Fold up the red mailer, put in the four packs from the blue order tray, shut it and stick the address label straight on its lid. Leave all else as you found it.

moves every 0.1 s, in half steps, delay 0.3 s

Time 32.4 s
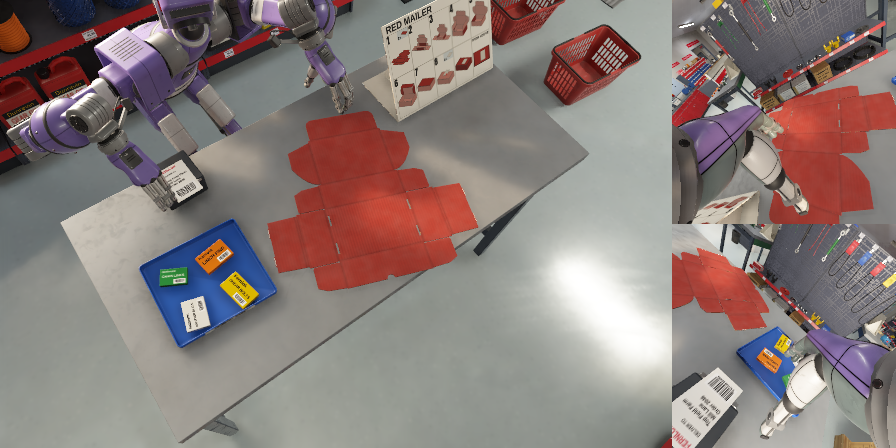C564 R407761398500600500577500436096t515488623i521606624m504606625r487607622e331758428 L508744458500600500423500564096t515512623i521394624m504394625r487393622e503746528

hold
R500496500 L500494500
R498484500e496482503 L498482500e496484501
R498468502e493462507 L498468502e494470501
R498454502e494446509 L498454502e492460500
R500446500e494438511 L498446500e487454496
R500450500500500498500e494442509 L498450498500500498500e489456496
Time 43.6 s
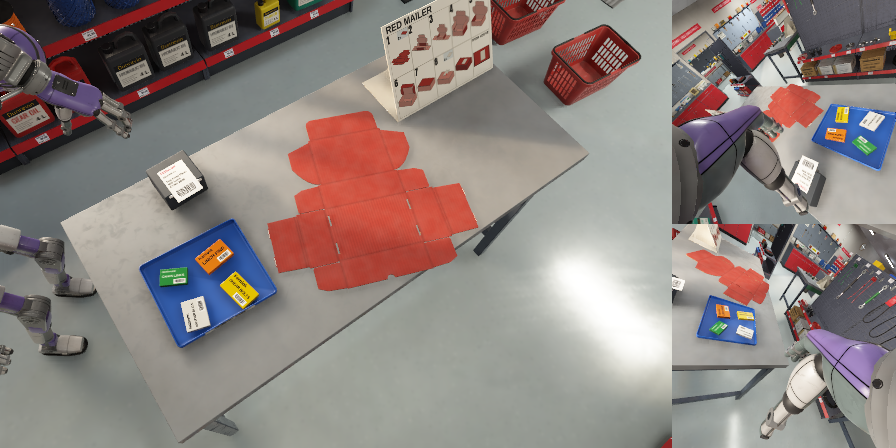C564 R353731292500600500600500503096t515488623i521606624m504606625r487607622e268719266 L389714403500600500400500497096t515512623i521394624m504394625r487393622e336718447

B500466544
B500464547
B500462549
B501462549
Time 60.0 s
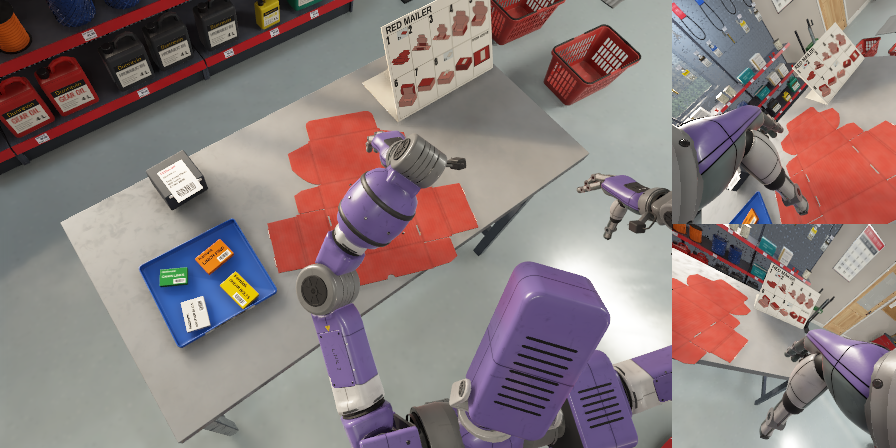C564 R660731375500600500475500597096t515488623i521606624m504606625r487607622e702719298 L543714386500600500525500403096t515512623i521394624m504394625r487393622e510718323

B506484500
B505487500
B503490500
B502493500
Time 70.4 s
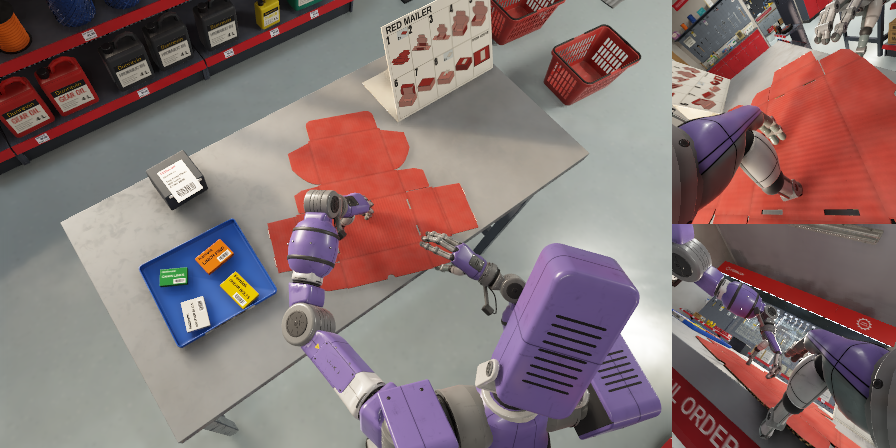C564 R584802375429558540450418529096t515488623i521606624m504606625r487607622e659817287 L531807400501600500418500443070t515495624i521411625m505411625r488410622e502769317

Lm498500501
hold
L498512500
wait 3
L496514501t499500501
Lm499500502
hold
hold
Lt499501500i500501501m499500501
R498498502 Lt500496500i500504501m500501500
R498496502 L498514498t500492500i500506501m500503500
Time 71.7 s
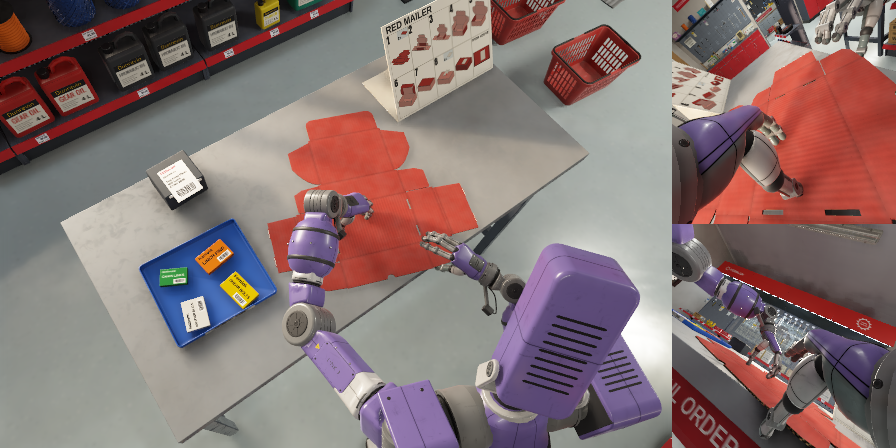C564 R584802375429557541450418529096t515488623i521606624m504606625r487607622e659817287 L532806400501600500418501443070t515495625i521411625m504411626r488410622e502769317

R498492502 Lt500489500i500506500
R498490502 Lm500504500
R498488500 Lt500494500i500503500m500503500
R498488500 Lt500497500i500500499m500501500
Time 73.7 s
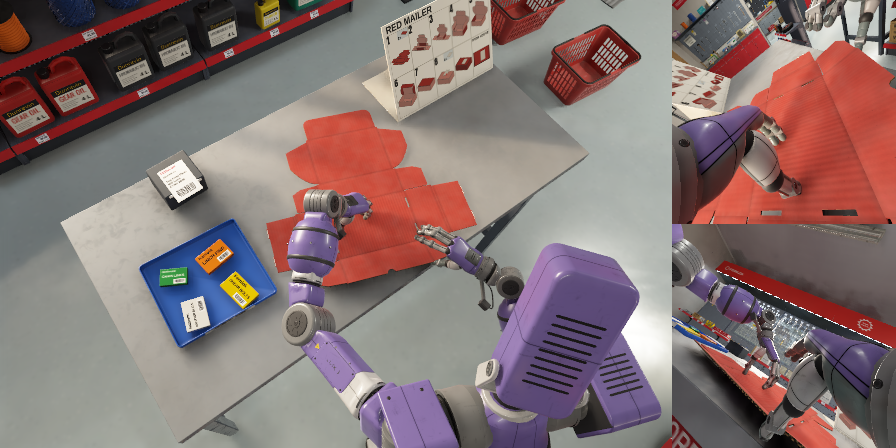C564 R579794376429558540450418529096t515486622i521606624m504606625r487607622e656817292 L531806400500600500418500442067t514494625i520412626m504412625r488410622e502769317

R486492503t501511503 Li501500500
R486492503t501512503
R484492503 Lt502498500
R484492503t501511503 Lt502499500i500499500
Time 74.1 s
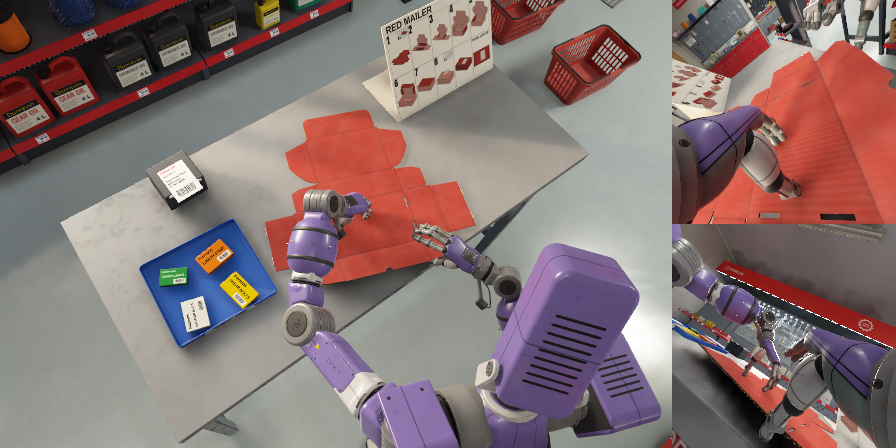C564 R577793376429558540450419529096t515486622i521606624m504606625r487607622e657817294 L531806400500600500418500442067t513495625i520413625m504412625r488410622e502769317

R489492504t500508502
R491490504e498500511 Lt502501500
R491488506
R491490506t499508502e505496515
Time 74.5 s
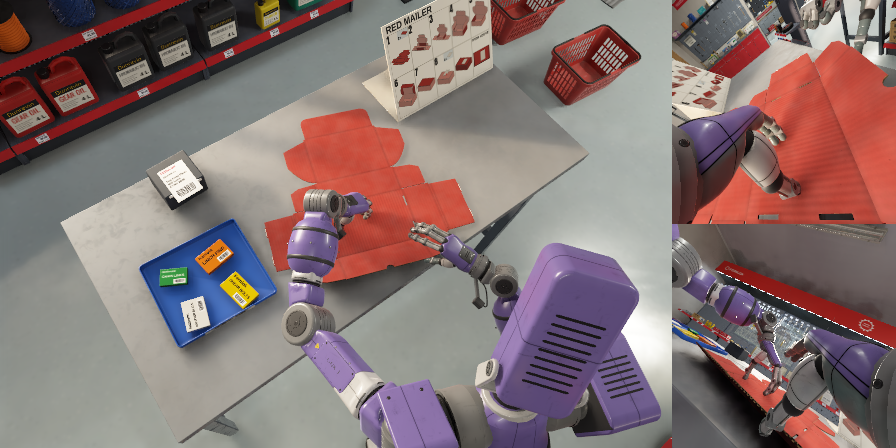C564 R574792376429558540450419529096t516489623i521606624m504606625r487607622e655817295 L531806400500600500418500442067t513493624i521412625m504412625r488410622e502769317

R491488506 Li501499500
R491490506t498507501e505496515
R491490506
R495492505t498506501
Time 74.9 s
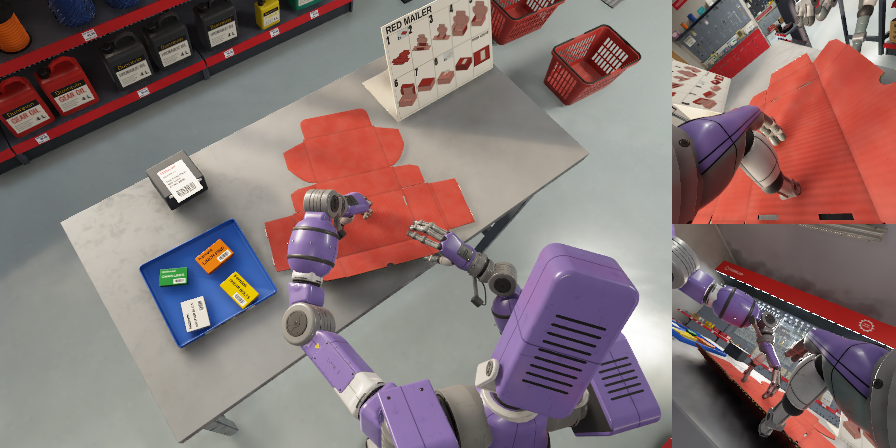C564 R573790376429558540450418529096t516489623i521606624m504606625r487607622e655817297 L531806400500600500418500442067t513494624i520412625m504412625r488410622e502769317

Rt498506501
Rt499504501
Rt499504500
hold
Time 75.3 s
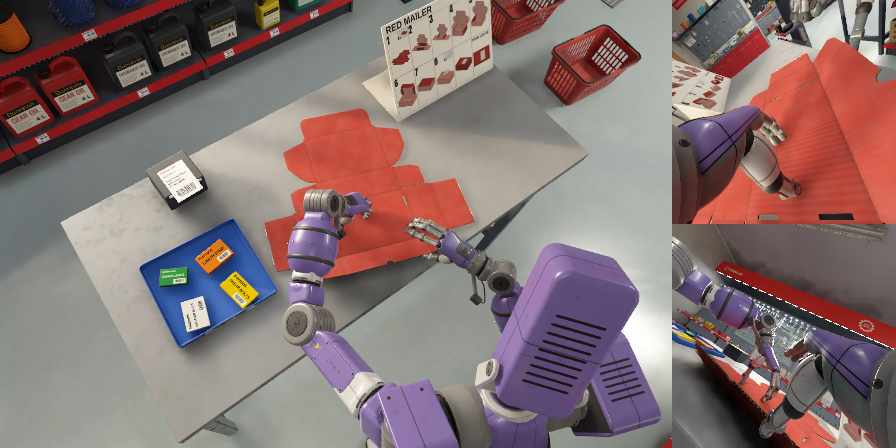C564 R572788377429558540450418529096t515488623i521606624m504606625r487607622e655816300 L531806400500600500418500442067t513494624i521412625m504412625r488410622e502769317

hold
Rt499504501
hold
hold
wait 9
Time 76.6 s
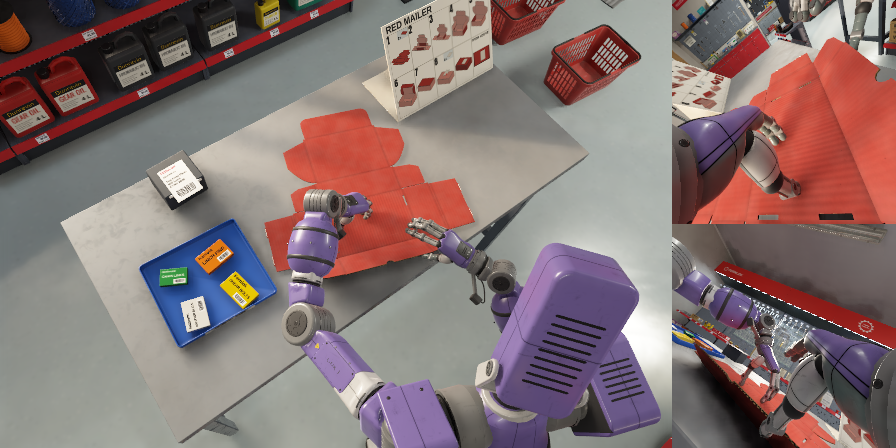C564 R572788377429557540450418529096t515489622i521606624m504606625r487607622e655816300 L531806400500600500418500442067t513494624i521412625m504412625r488410622e502769317

hold
hold
hold
Rt500504501
hold
hold
hold
hold
hold
Rt499504501
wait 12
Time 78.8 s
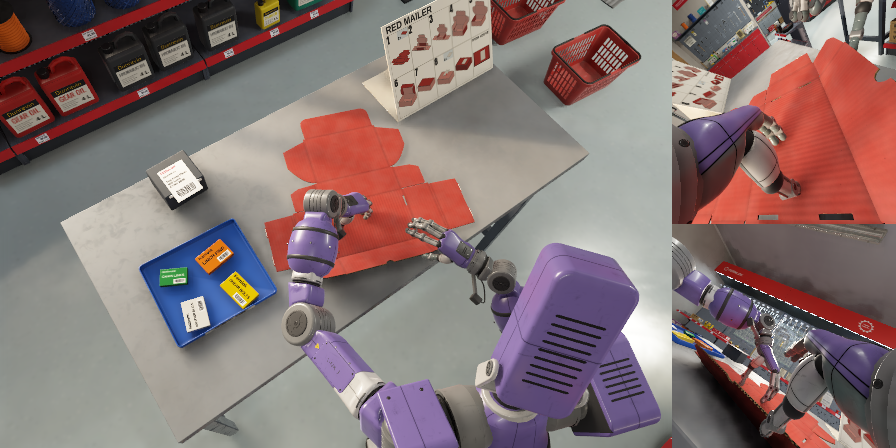C564 R572788377429558540450418529096t515489623i521606624m504606625r487607622e655816300 L531806400500600500418500442067t513494624i521412625m504412625r488410622e502769317

Rt500503500
hold
hold
Rt500503501
hold
Rt499504501
hold
L502512498
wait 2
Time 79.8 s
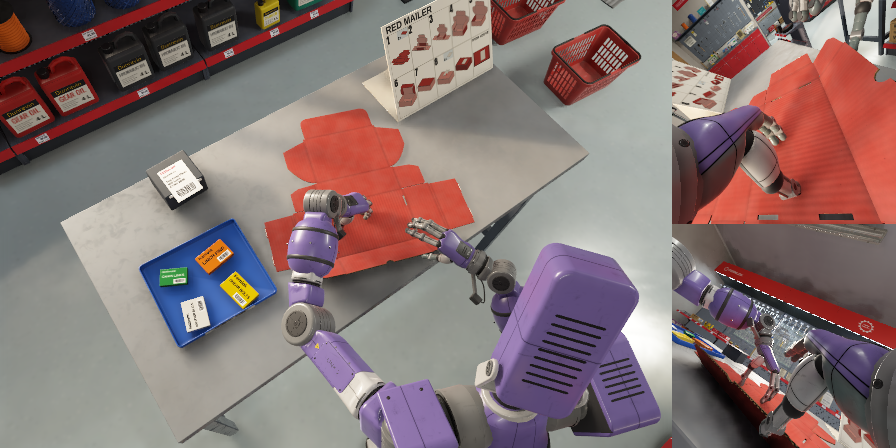C564 R572788377429557540450418529096t516489623i521606624m504606625r487607622e655816300 L531807400500600500418500442067t513494624i521412625m504412625r488410622e502769317

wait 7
Rt498504501
hold
hold
hold
hold
Rt499504501
hold
hold
Rt499503500
hold
Rt499503501
hold
Rt499503501
hold
hold
hold
hold
hold
L500514498
L500518498
Rt499503500
L501520496
hold
L499522496
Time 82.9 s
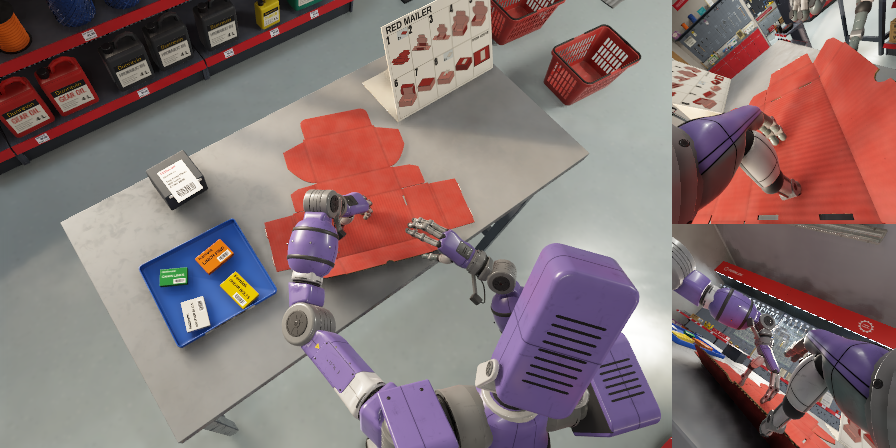C564 R572788377429557541450418529096t515490623i521606624m504606625r487607622e655816300 L531807400500600500418500442067t514494624i521412625m504412625r488410622e502769317

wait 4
R498498502
R497496505
R497494507
R498492509
R498492509
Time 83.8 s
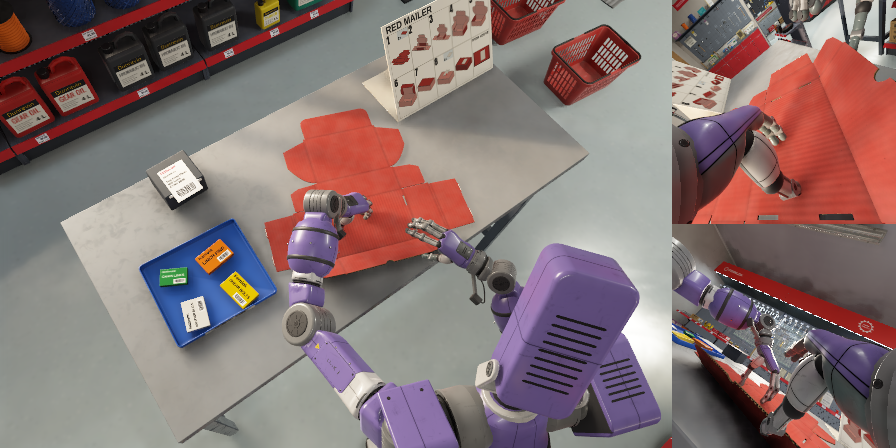C564 R572788377429557541450418529096t515490622i521606624m504606625r487607622e655816300 L531807400500600500418500442067t513494624i521412625m504412625r488410622e502769317

R496492511
R496492511
R496490511
R496492511
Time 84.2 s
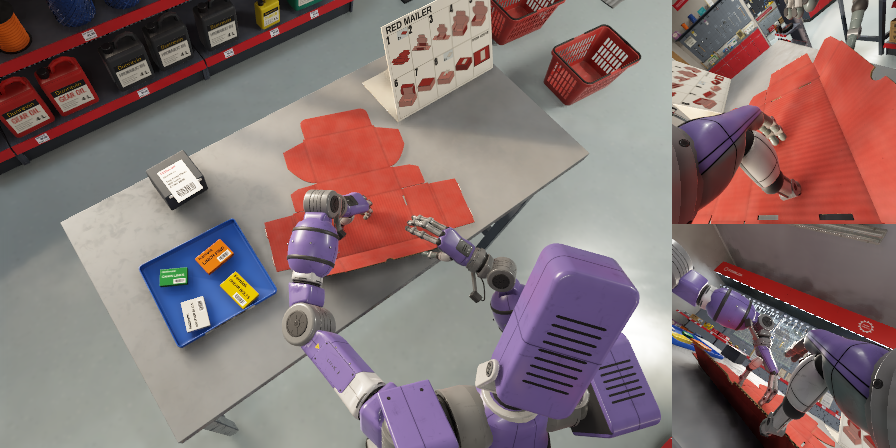C564 R572786378429557540450418529096t515490622i521606624m504606625r487607622e654816302 L531807400500600500418500442067t513494624i521412625m504412625r488410622e502769317

R496492511
R494492511
R494494511
R495494513
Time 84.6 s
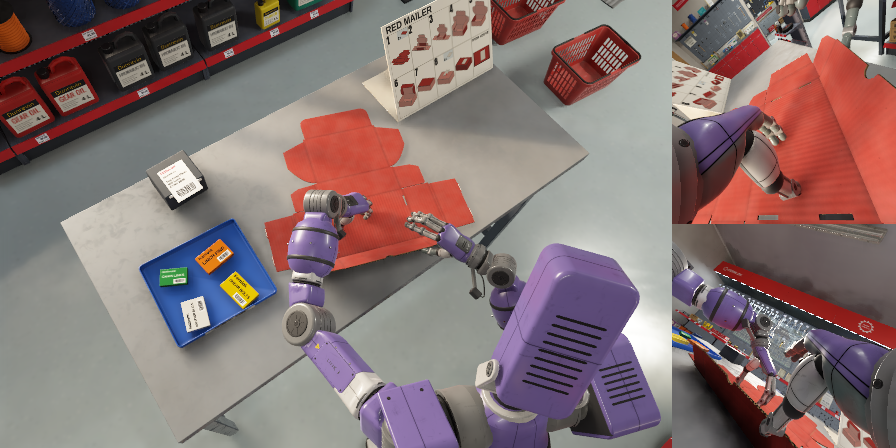C564 R571784380429557541450418529096t516489622i521606624m504606625r487607622e653815304 L531807400500600500418500442067t513494624i521412625m504412625r488410622e502769317

R495494513
R495494513t498503501
R495496513
R495496513t497504501
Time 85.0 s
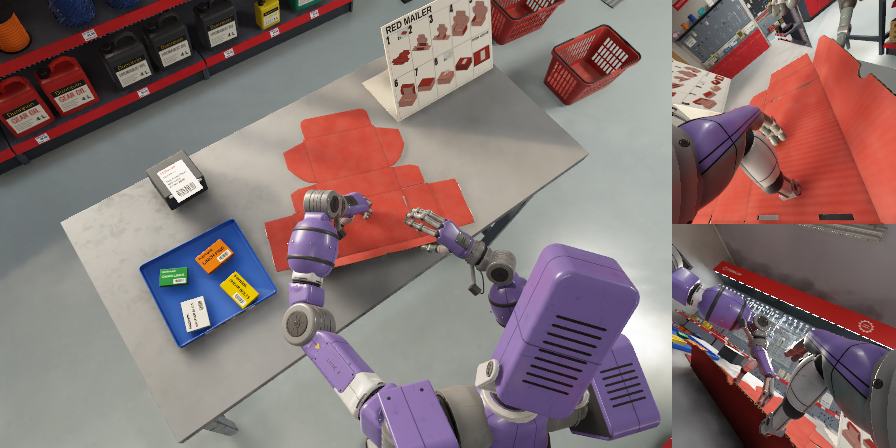C564 R570783382429558540450418529096t516489622i521606624m504606625r487607622e652815307 L531807400500600500418500442067t513494624i521412625m504412625r488410622e502769317

R495496513
R495498513
R493498514e503494514
R493498514
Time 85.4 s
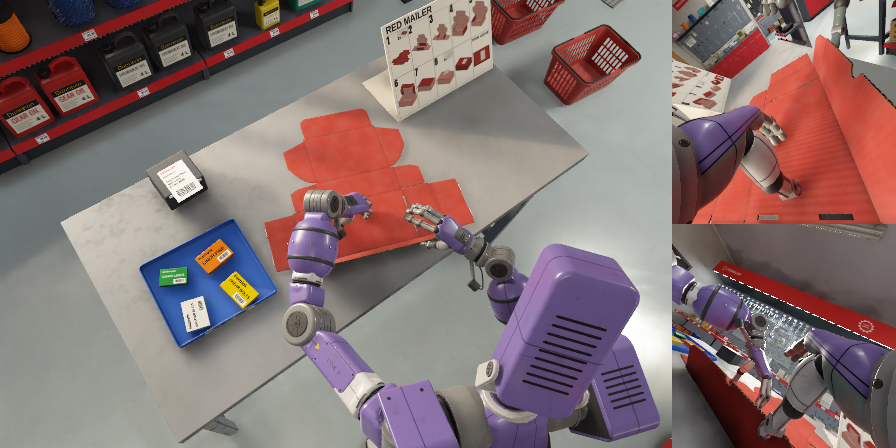C564 R570782384429558540450418529096t516487622i521606624m504606625r487607622e651814309 L531807400500600500418500442067t513494624i521412625m504412625r488410622e502769317

R495500515e509494516
R495500515
R495500515t497504500e509492516
R495500515
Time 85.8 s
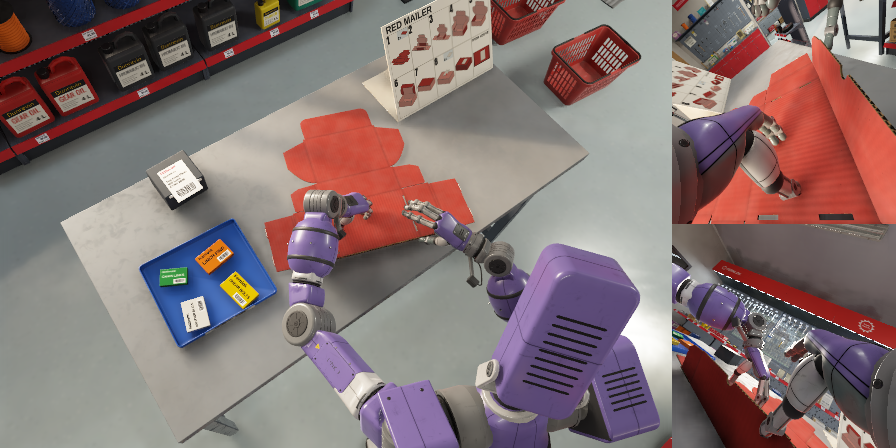C564 R569780386429558540450418529096t515488622i521606624m504606625r487607622e651813312 L531807400500600500418500442067t513494624i521412625m504412625r488410622e502769317

R495502515
R495502515
R495500515
R495502515t498502501
